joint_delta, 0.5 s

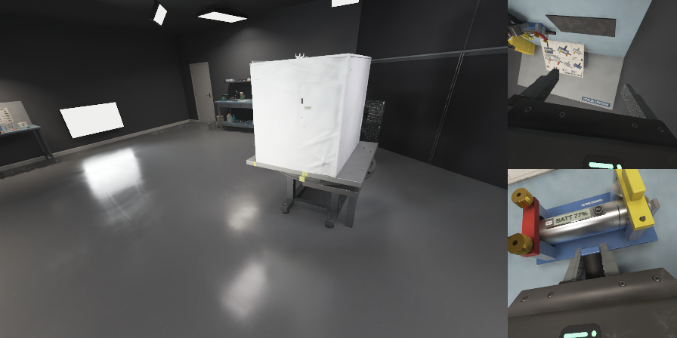R joints 82 -7 -128 86 -70 -47 25, 580 -57 26, 69 -15 -71, -21 -98 1, 28. L joints 102 116 -107 118 -29 20 70, 397 530 270, 77 -44 -45, 50 87 0, 110. Torso joints 825. Base. Camera -403 8 746, -83 -37 -41, -38 92 -6

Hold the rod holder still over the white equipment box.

R593495527592417554593472 L500502497500502501497500 T502 B500500500
